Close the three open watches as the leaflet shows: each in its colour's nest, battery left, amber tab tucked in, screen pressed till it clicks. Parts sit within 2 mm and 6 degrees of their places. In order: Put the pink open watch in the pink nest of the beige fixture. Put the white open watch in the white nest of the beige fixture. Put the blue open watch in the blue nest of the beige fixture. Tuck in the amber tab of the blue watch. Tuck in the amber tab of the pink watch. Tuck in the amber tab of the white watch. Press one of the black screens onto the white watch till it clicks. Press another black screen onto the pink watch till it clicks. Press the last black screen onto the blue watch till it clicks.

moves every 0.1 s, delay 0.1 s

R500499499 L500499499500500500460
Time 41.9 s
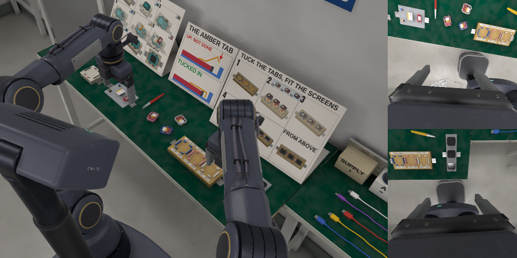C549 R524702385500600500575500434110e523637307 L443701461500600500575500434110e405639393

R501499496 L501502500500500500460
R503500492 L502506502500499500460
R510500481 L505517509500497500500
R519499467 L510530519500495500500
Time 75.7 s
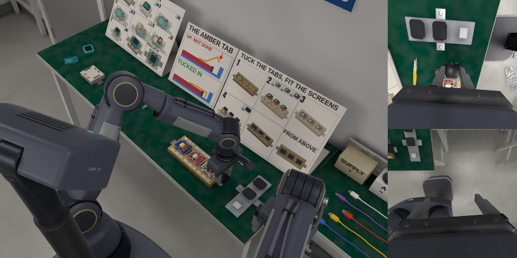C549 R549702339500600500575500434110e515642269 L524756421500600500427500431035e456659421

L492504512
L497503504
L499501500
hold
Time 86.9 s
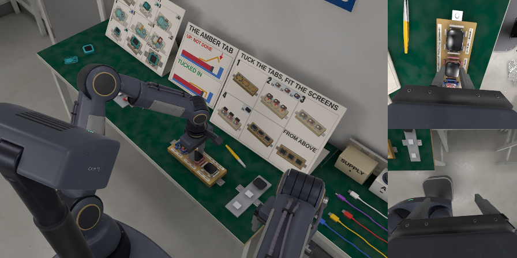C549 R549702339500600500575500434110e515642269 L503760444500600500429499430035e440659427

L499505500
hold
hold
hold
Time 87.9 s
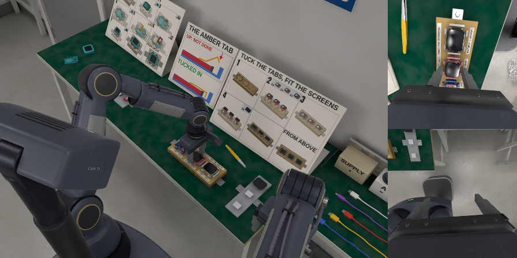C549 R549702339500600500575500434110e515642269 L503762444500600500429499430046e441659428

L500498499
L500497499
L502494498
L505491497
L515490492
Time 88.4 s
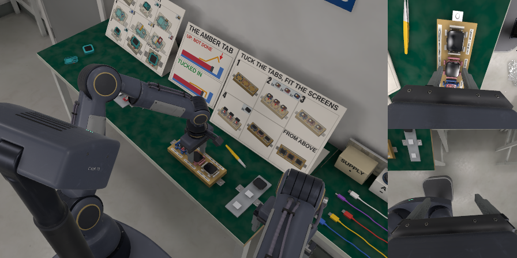C549 R549702339500600500575500434110e515642269 L504760444500600500429499430046e440659427

L528493486
L539496482
L545498479
L547500477e537516496
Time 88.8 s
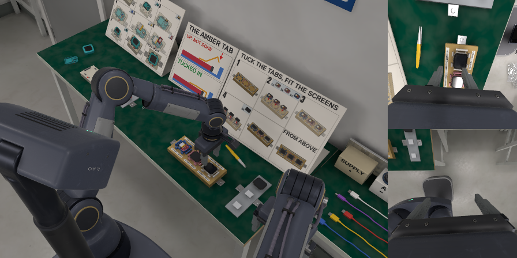C549 R549702339500600500575500434110e515642269 L518758438499600499429499430046e449661426

L547500477e537517494
L547499477e539517490
L549499476e540519486
R499500499 L545501479e538521485
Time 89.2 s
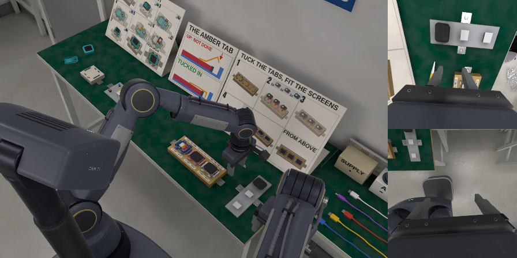C549 R549702339500600500575500434110e515642269 L539758427499600499429499430046e466668423

L541502481501501499500e535521484
L532504484
L519508490
L508508497
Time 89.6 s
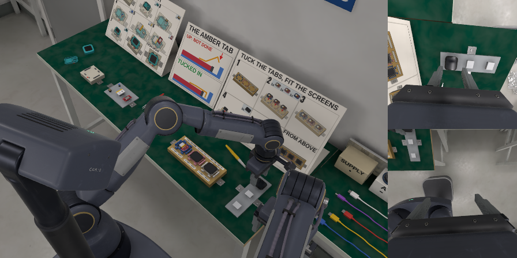C549 R549702339500600500575500434110e515642268 L556760419499600500428500431046e481677416

L502505499
L499502500
L498501500500500500500
hold
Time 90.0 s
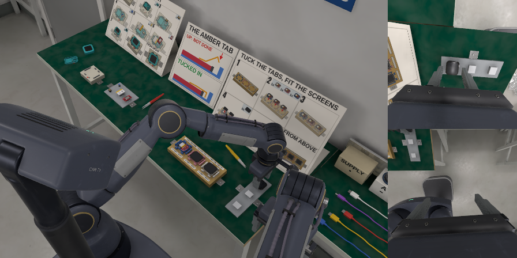C549 R549702339500600500575500434110e515642268 L557762419500600500428500431046e483679415

hold
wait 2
L498503501500501500500
L498507502500503500500
L498508501
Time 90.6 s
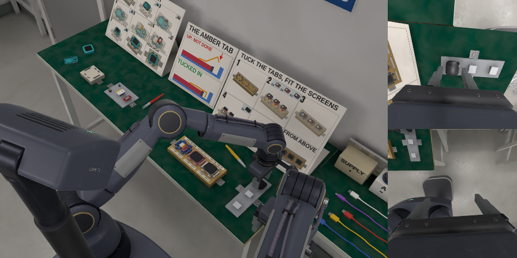C549 R549702339500600500575500434110e515642268 L557763419500600500428500431046e483679415

L498507500
L499504500500501500500
hold
L499499500
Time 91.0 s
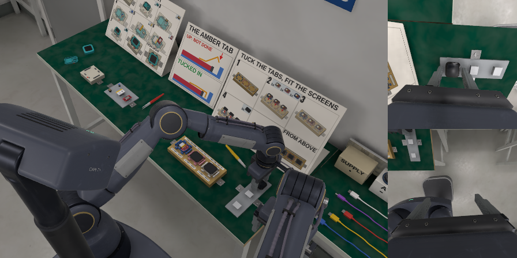C549 R549702339500600500575500434110e515642268 L557766420499600500426499433046e483681416

hold
L499499500500500499484
hold
hold
hold
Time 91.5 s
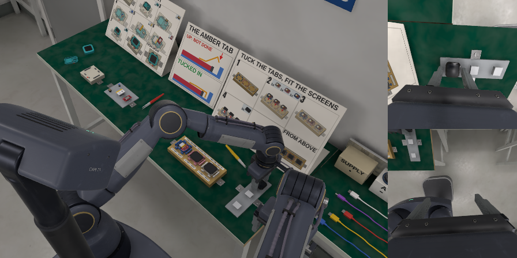C549 R549702339500600500575500434110e515642268 L557766420500600500426500433045e483681416

hold
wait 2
L499496500
L498491500
L494482502
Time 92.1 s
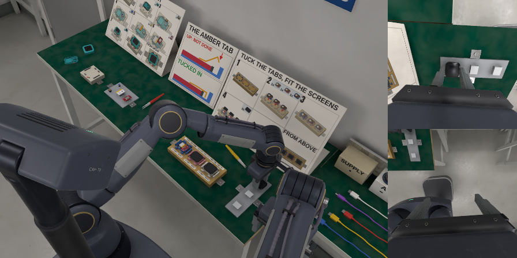C549 R549702339500600500575500434110e515642268 L557765420500600500426500433035e483680416

L488477505
L474481513500499500500
L460488520
L449494526
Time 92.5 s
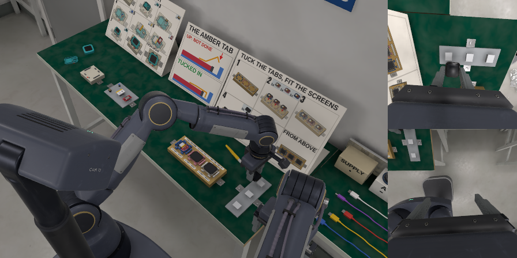C549 R549702339500600500575500434110e515642268 L549757424500600500426500433035e477674418

L444498528499499501500
L444499528
L445499528500499500500
L444499528500498500500
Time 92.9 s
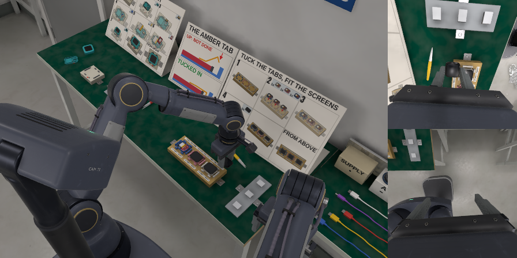C549 R549702339500600500575500434110e515642269 L525756436500600500427500432035e458664425

L445499527
L449500526e462493505
L455501523500499501500e468495504
L470503515
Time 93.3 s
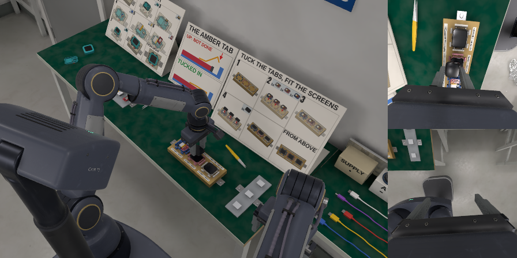C549 R549702339500600500575500434110e515642269 L504756447500600500428500431035e439659427

L484504507
L494503502
L498501501
hold
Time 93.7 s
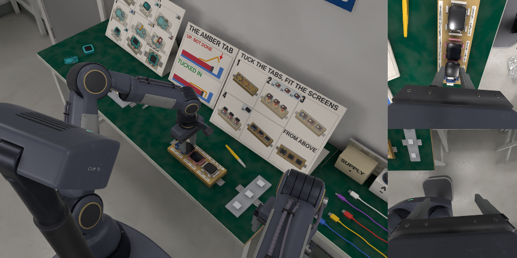C549 R549702339500600500575500434110e515642269 L496758452499600500429499430035e434658428

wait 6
L500500499
hold
hold
hold
L496499502
L493499505
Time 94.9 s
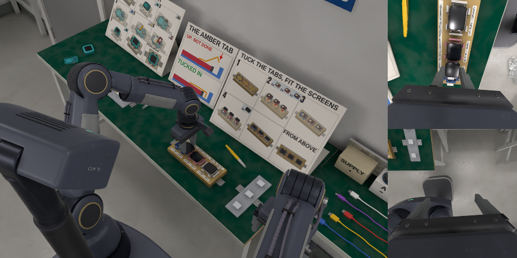C549 R549702339500600500575500434110e515642269 L496758452499600500429499430035e434658428

L490501509
L489503510
L492506507
L496508502
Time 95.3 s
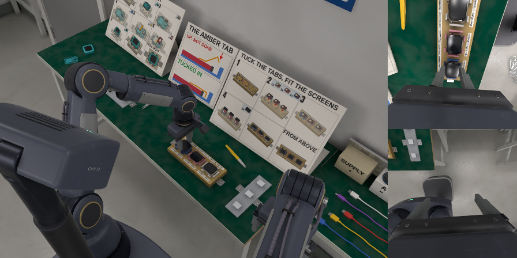C549 R549702339500600500575500434110e515642269 L492759455499600499429499430035e432659429

L499507500
L499504500
L499502499
hold
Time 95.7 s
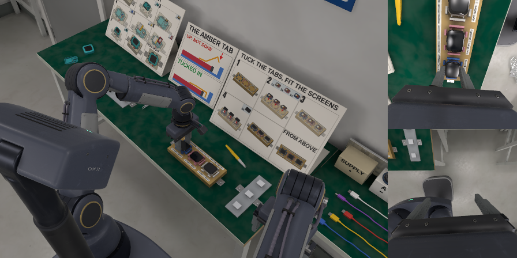C549 R549702339500600500575500434110e515642269 L491762456499600500429499430035e432660430

L499498499
L499494499
hold
L500497499
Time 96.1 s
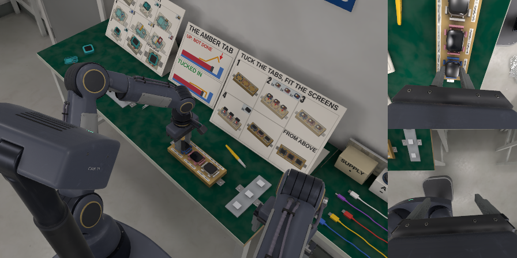C549 R549702339500600500575500434110e515642269 L491761456499600500429499430035e432659430

hold
hold
hold
L499502500
L499505500
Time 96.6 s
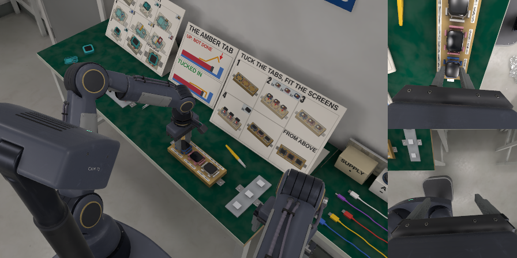C549 R549702339500600500575500434110e515642269 L491760456499600500429499430035e432659429

hold
hold
hold
L500500499501500500515
L500500499501500500511
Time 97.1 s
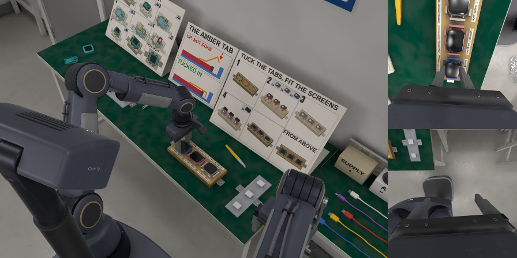C549 R549702339500600500575500434110e515642269 L491762456499600500429499430035e432660430

hold
hold
L499497499
L499495499
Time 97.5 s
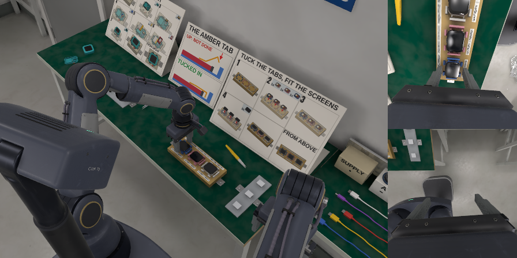C549 R549702339500600500575500434110e515642269 L492762456499600500429500430046e432660430

L501487498
L503477496
L507469490
L513464483
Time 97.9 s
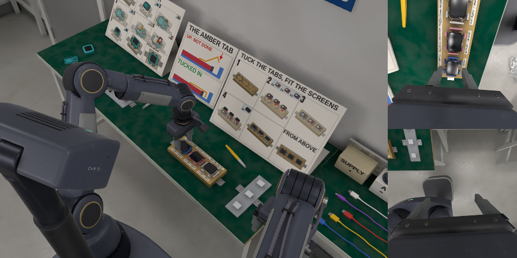C549 R549702339500600500575500434110e515642269 L492756455499600500429500430046e431657428

L514463483
L510466487
L505474493
L502484497
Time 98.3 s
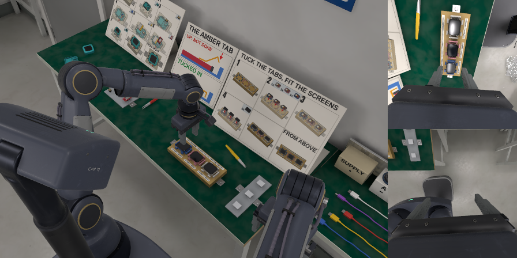C549 R549702339500600500575500434110e515642269 L497741449499600501429500430046e431652422

L499493499
hold
hold
hold
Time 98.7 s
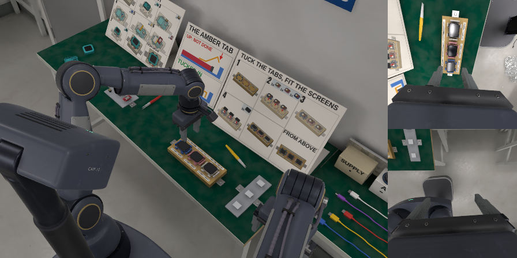C549 R549702339500600500575500434110e515642269 L498737448499600500429500430046e430651421

hold
hold
hold
hold
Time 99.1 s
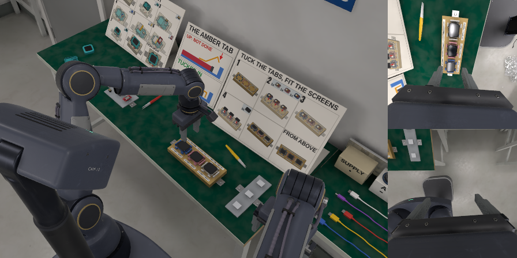C549 R549702339500600500575500434110e515642269 L498737448499600500429500430046e430651421

hold
hold
hold
hold
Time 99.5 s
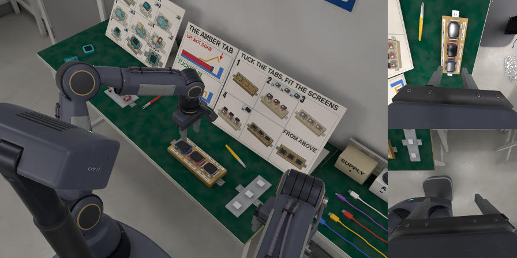C549 R549702339500600500575500434110e515642269 L498737448499600500429500430046e430651421

done
